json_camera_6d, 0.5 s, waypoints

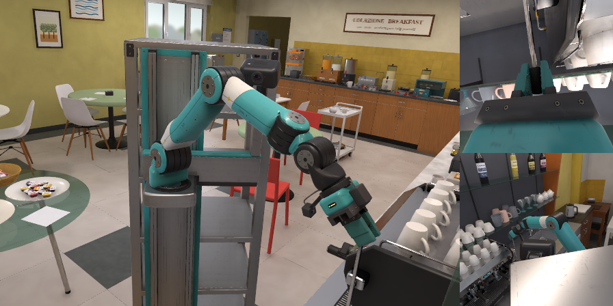R 270 163 704, 50 85 -18, 63 -21 75, 17. Camera 761, 6 -94 -32
{"arm": {"position": [0.270, 0.163, 0.704], "rotation": [-0.592, 0.491, 0.639, 0.631, -0.211, 0.747], "gripper": 0.017}}

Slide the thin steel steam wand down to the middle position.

{"arm": {"position": [0.269, 0.189, 0.713], "rotation": [-0.593, 0.490, 0.639, 0.630, -0.211, 0.747], "gripper": 0.000}}
